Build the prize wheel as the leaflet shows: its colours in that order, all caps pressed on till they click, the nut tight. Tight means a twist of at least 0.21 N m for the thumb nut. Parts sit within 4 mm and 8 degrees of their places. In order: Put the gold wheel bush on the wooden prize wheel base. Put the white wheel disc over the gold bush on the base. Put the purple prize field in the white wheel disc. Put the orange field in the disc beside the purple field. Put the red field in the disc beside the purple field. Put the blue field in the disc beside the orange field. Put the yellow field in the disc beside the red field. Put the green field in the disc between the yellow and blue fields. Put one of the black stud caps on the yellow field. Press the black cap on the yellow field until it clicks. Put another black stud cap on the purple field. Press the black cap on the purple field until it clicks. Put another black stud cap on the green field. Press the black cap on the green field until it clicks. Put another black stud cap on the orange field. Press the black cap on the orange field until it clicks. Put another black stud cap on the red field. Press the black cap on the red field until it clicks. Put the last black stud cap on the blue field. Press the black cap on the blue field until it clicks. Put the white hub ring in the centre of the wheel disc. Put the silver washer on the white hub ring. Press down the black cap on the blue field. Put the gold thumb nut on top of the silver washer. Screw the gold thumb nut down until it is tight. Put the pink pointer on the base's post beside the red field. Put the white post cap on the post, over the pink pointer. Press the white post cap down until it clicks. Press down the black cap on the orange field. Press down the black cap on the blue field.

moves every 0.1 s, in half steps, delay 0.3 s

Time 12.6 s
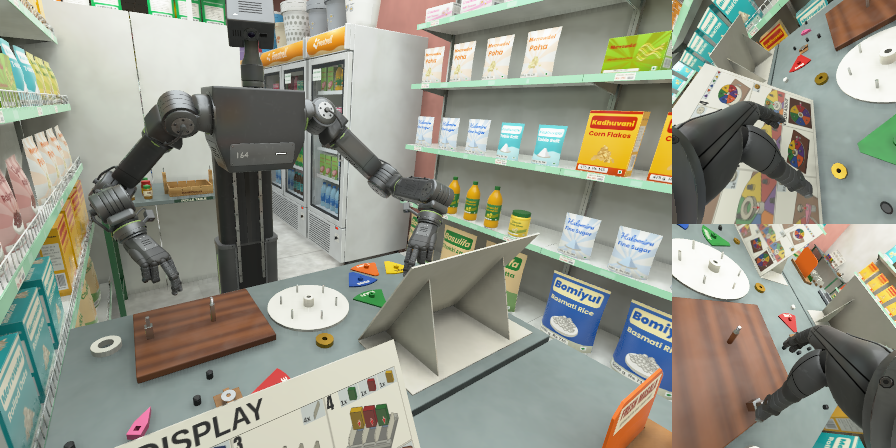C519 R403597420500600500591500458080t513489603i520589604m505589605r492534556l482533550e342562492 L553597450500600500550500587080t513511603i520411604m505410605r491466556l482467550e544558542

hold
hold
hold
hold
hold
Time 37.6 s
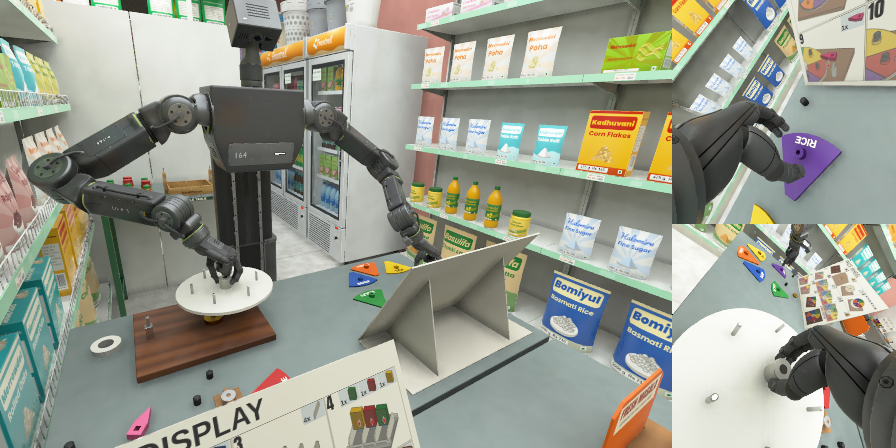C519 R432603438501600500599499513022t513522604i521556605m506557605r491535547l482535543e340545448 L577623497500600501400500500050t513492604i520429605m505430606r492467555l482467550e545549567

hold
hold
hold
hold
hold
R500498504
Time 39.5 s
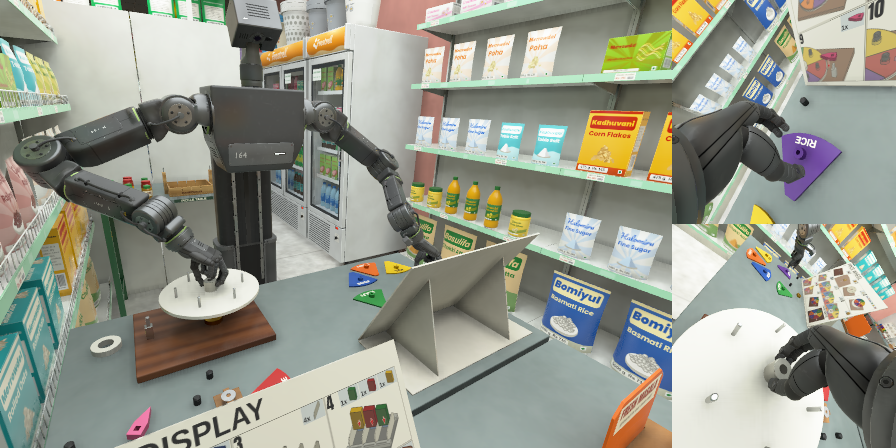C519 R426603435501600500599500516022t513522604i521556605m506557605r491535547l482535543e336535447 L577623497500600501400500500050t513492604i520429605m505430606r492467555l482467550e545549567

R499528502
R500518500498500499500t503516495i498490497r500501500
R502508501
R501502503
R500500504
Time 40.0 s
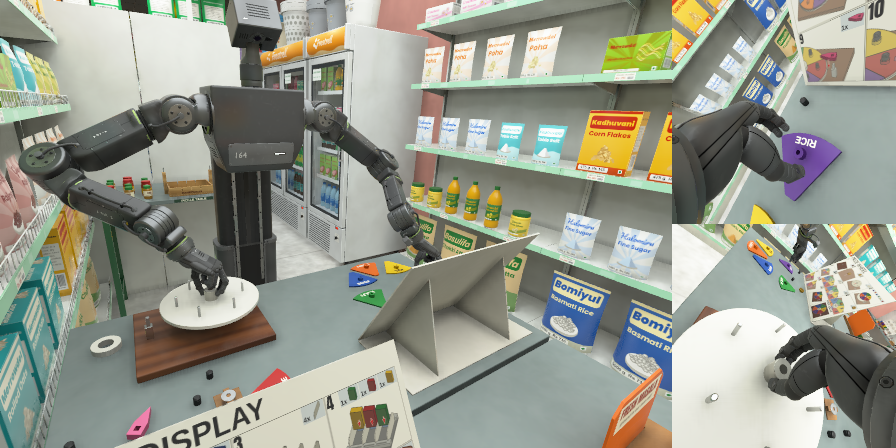C519 R426609435500600500599500515022t513522604i521556605m506557605r491535547l482535543e337539448 L577623497500600501400500500050t513492604i520429605m505430606r492467555l482467550e545549567

R497500505
R495500504
R495500501
R497500498
R499500497t500516495
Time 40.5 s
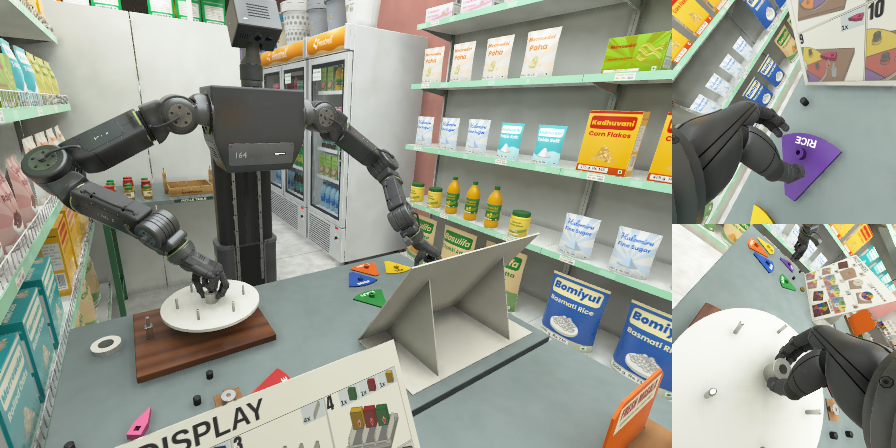C519 R426611435500600499599500515021t515522604i520556605m506556605r491536547l482535543e337540449 L577623497500600501400500500050t513492604i520429605m505430606r492467555l482467550e545549567

R500502500
R501504503
hold
hold
hold
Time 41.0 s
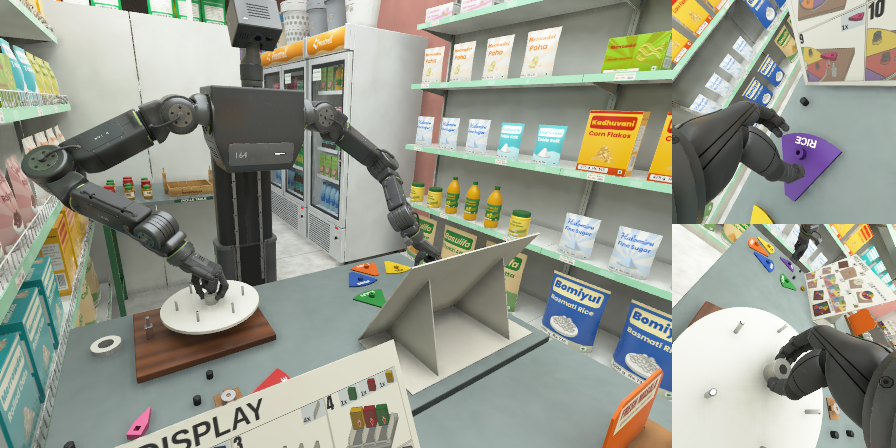C519 R426612434500600499599500515021t514522604i520556605m506556605r491536547l482535543e337540449 L577623497500600501400500500050t513492604i520429605m505430606r492467555l482467550e545549567

hold
R499514502 Lt500495500i500505500m500505500
R499532502
R498540503 Lt500495500m500506500
R499534502 Lt500496500i500504500
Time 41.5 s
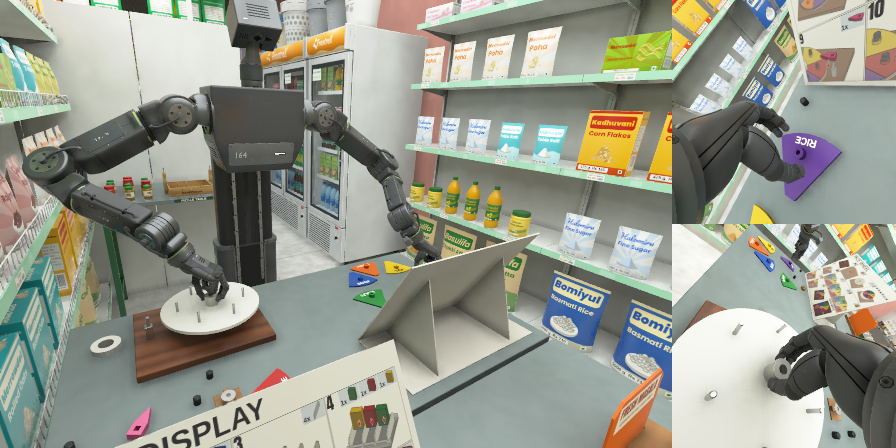C519 R426613435500600499599500515022t514522604i520556605m506556605r491536547l482535543e337541449 L577623497500600501400500500050t513492604i520429605m505430606r492467555l482467550e545549567

R498522503 Li500502500m500502499
Lt500493499i500505499m500504498r500499498l500499499
Lt499500500i500501500m500501500r499500500l500500501
R499498502 Lt500496500i500503500m500502500l500499500
Lt500502501i500499501m500499501r500500501l500500501
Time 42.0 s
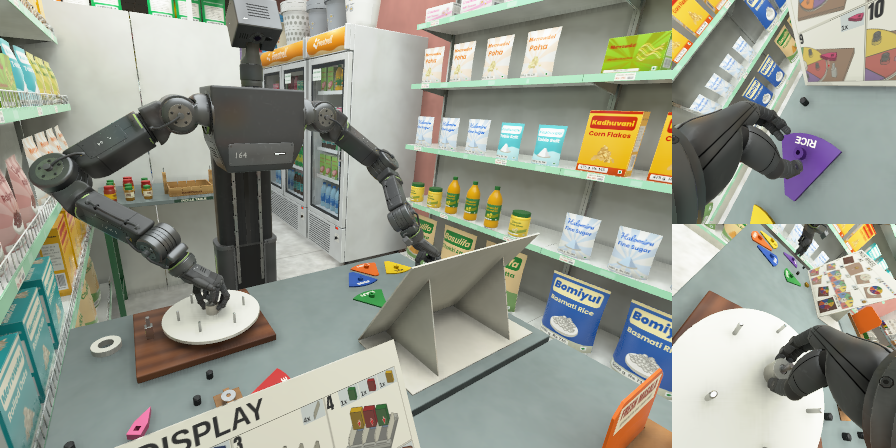C519 R426619435500600499599500515022t514522604i520556605m506556605r491536547l482535543e339545450 L577623497500600501400500500037t513486605i520436606m505436606r492467555l482467550e545549567

Lt500501500i500499500m500499500
hold
hold
R498496499
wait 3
R499498502t500513497i499493498m500494498 L500510504t500497500i500503500m500502500
R499496502t500504499i500498499m500498499 L499522506t500495500i500505500m500505500
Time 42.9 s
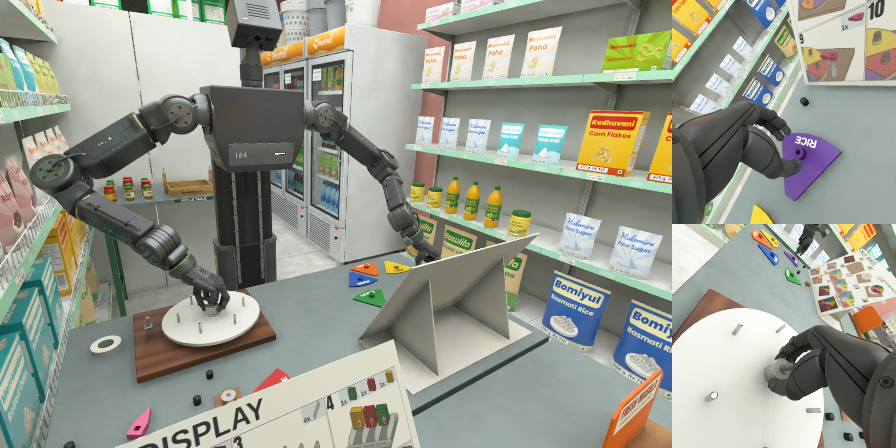C519 R426620435500600499599500515021t514522604i520556605m506556605r491536547l482535543e339545450 L577623497500600501400500500035t512485604i520437605m505437605r492466555l482467550e545549567

R499492502t500499500i500501500m500501500 L499530506i500505500
R499484502500502500500t500499500i500501500m500501500 L500530504t500496500i500505500m500505500
R499458502500508500500t500499500i500502500m500502500 L500526504t500496500i500505500m500505500
R497434494500516500500t500498500i500502500m500502500 L501522503t500496500i500505500m500505500
R490428462500528500500t500495500i500506500m500505500r500499501l500499501 L499516502t500496500i500505500m500505500
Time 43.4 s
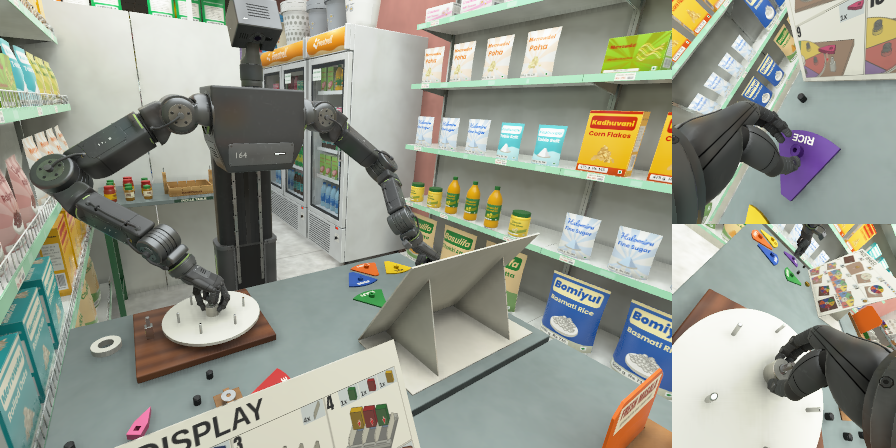C519 R426619435500600499599500515025t514520604i520557605m506558605r491536547l482535543e339545450 L577627498500600501400500500026t512480604i520441605m505441605r492466555l482467550e544551567

R483438423501540498500i500506500m500505500r500499504l500500502 L499510502t500496500i500505500m500505500
R477458389501548498500t499496500m500504500r500499503l500499503 L499506502t500496500i500505500m500505500
R473474368501550498500r500499506l501498505 Lt500496500i500506500m500505500
R470484360500548500500r500499504 Lt500501500i500501500m500505500
R470488360500548500500r500499504l500500502 Lt500498499i499502499m500501499
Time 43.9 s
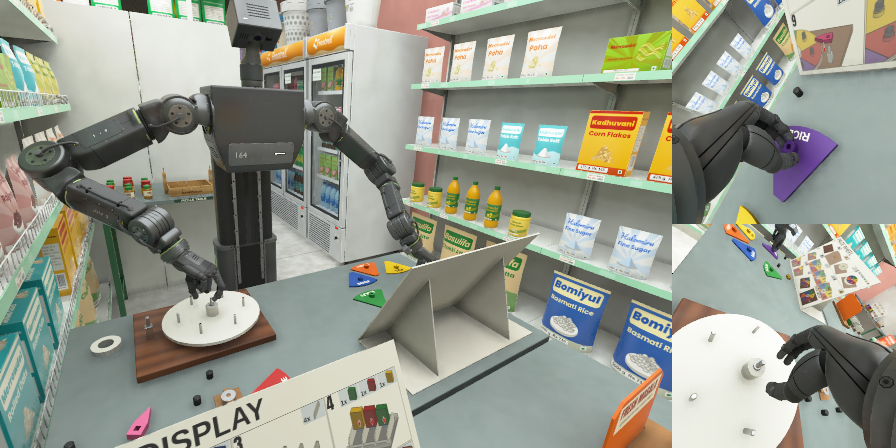C519 R424608427500600499600500498035t513515604i520563605m506563605r491535549l481535544e336538448 L577631498500600501400500500014t513475604i520449606m505449605r492466555l482467550e542553566

R474490374500544500500m500501500r500500502l500500501 Lt501492498i499503499m500501499r500500499l500500499
R478492395500536500500l500500501 Lt501491498r500500497l500500498
R485494431498524499500 Lt501493498
L499498502m500502499l501500498
Rl501500501 L499494502t501493498i499504498r500500498l501500498
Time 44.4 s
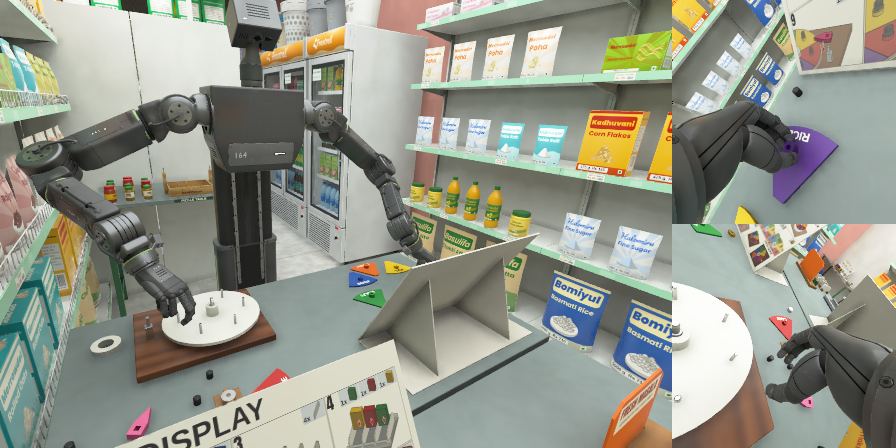C519 R419605402500600500595500468037t513514604i520564605m506564605r491534555l482533548e338537445 L577631498500600501400500500011t512475604i520451606m505452605r492466555l482467550e542553566

R499500497499502502500 L499484502r500500498
L494464499498508499500i499505498r500500498l500500498
L481448496500520500500r500499498
L443450483500534500500
L405460472500548500500t501492498l500499499
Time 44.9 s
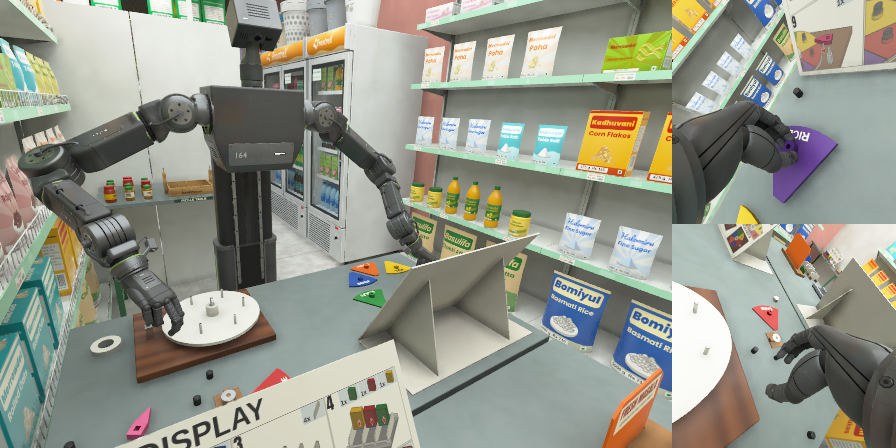C519 R418604393501600500591499458038t513514604i520564605m506565605r491534555l482533550e339539445 L577630498500600501400500500010t512474604i520450605m505451605r492466551l483467547e542553566

L375472464500556500500r499499499l500499499e503488511
L362478459499562502500l500499499
R499498502 L357482456499566502500m500503499r500499499l500499499
L355482455499568502500
L354482457499568502500
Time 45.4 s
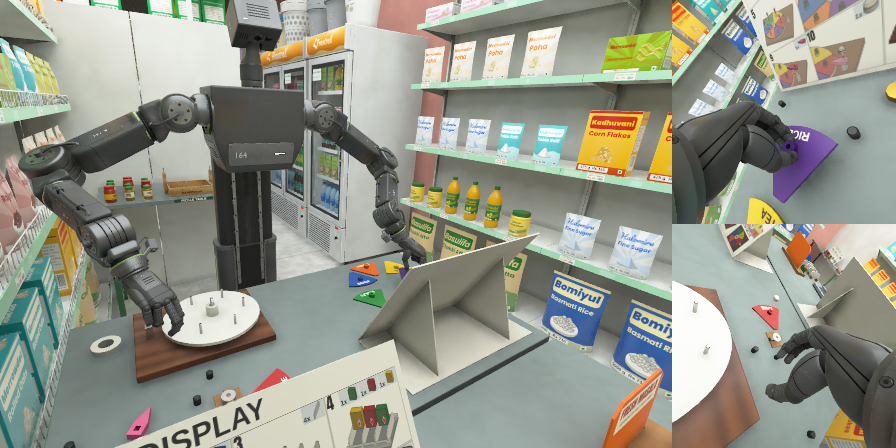C519 R418605393500600500591500458038t513514604i520564605m506565605r492534555l482533550e339539444 L562621493501600501404501528010t512473604i520450605m505451605r492465549l482466545e544548570

L354482457499568502500
L356482458499568502500
L357480456499568502500e486536469
L357480456499568502500e484540460
L355480455499568502500e482542452
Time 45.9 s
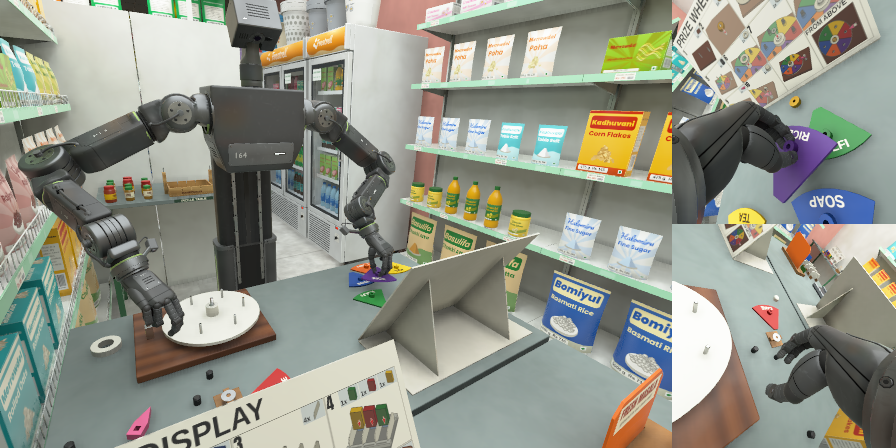C519 R418605393500600500591500458038t513514604i520564605m506565605r491534555l482533550e339539444 L533618484501600500427500568010t512473604i520450605m505452605r492464548l482465544e542551569

L355480455499568502500
L355480455499568502500
L355480455499568502500
L355482455499568502500
L357480456500570500500
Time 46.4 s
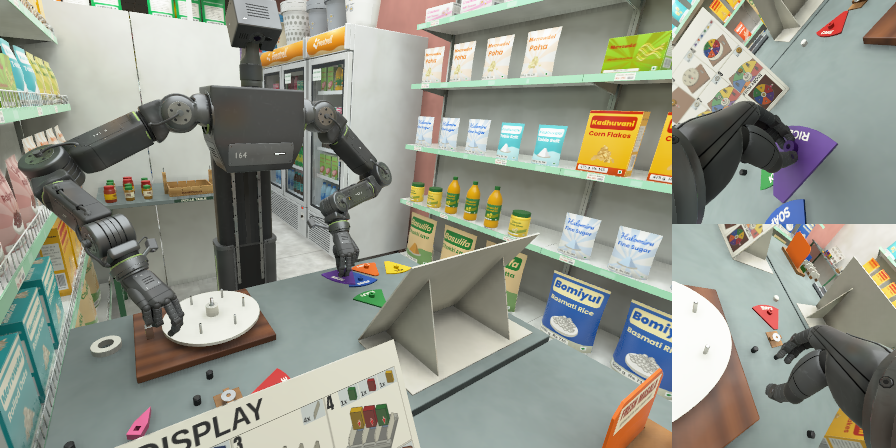C519 R418605393500600500591500458038t513514604i520564605m506565605r492534555l482533550e339539444 L507614476501600500461500592010t512473604i520450605m505452605r492464548l482465544e538559562

L357480456500570500500e467538398
L355480455499570502500e465532389
L357480456501568503500e459526384
L357480456501568503500e452518380
L356480458499568502500e445510376
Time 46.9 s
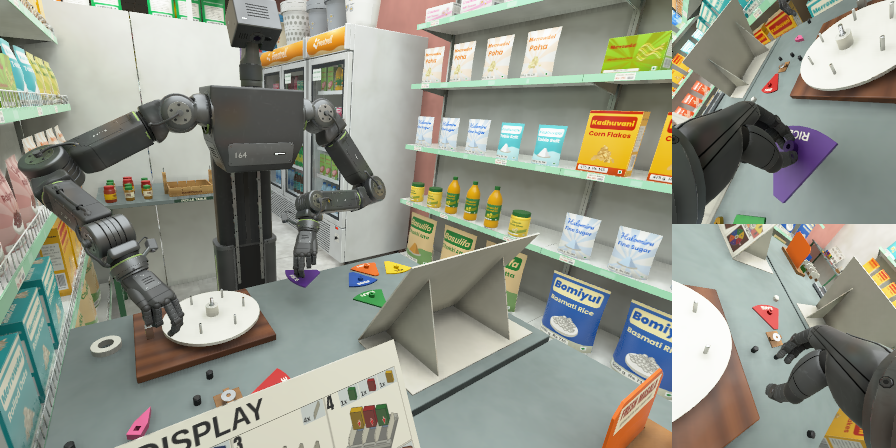C519 R418605393500600500591500458038t513514604i520564605m506565605r491534555l482533550e339539444 L478611467501600500508500600010t512473604i520450605m505452605r492464548l482465544e531569546

L356482458499568502500
L357482456499568502500
L357486456499568502500
L355488455499568502500
L354492457499568502500
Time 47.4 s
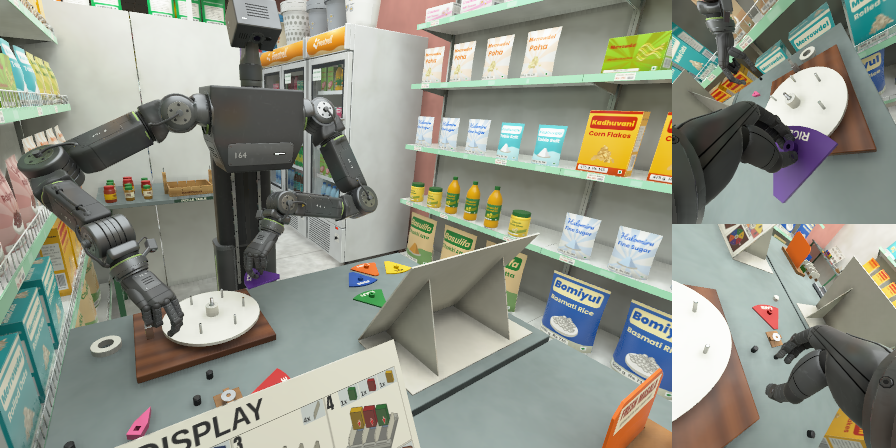C519 R417605393500600500591500458038t513514604i520564605m506565605r492534555l482533550e339539444 L449607457500600500552499585010t512473604i520450605m505452605r492464548l482465544e521573522

L360496458499566502500
L382514464499556502500
L411528474499542502500
L446526485499526502500
L474516494
